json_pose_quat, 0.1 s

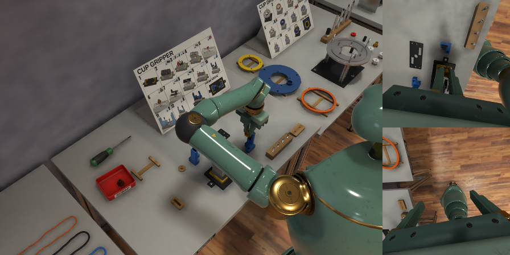R 330 -360 232, 0 0 -100, -77 -64 0, 110. L 449 172 153, 1 0 -100, -88 -48 -1, 12. Base. Camera -325 598 1184, 62 -17 -76, -26 -97 0
{"right": {"position": [0.330, -0.360, 0.232], "rotation": [0.001, -0.907, 0.422, 0.002], "gripper": 0.110}, "left": {"position": [0.449, 0.172, 0.153], "rotation": [0.001, -0.861, 0.508, -0.007], "gripper": 0.012}, "base": [0.000, 0.000, 0.000]}

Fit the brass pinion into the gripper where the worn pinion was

{"right": {"position": [0.330, -0.360, 0.233], "rotation": [0.000, -0.907, 0.422, 0.002]}, "left": {"position": [0.420, 0.223, 0.153], "rotation": [0.002, -0.865, 0.502, 0.000], "gripper": 0.000}}
